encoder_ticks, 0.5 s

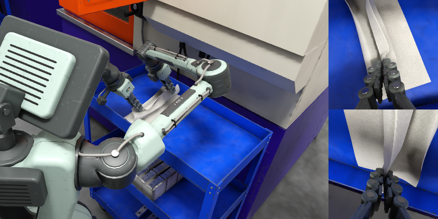R joints 113 46 -120 88 72 -82 -95, 671 -390 779, 30 -47 -83, 70 70 -14, 3. L joints 71 -5 -65 89 53 -84 40, 530 -254 785, 30 -47 -83, -70 -70 14, 3. Torso joints 203. Camera -370 -254 1450, 80 -9 -60, -4 -99 10
3329,2574,681,3051,2870,1119,968,3,2854,1997,1305,3064,2656,1091,2500,3,203

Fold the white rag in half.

3327,2562,686,3041,2874,1116,968,4,2855,2009,1313,3067,2663,1089,2490,5,203
